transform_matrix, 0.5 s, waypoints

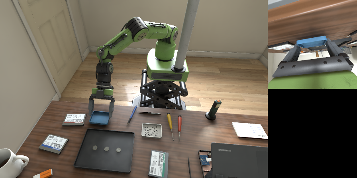R 345 520 29, 2 71 -71, -100 3 0, 89. Camera 133 971 623, 8 -73 -68, -99 -10 -1
matrix: -0.023 -1.000 0.020 0.345 -0.707 0.030 0.707 0.520 -0.707 0.002 -0.707 0.029; gripper: 0.089

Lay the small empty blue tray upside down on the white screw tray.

matrix: -0.141 -0.970 -0.199 0.318 -0.778 -0.016 0.628 0.507 -0.612 0.244 -0.752 0.059; gripper: 0.081
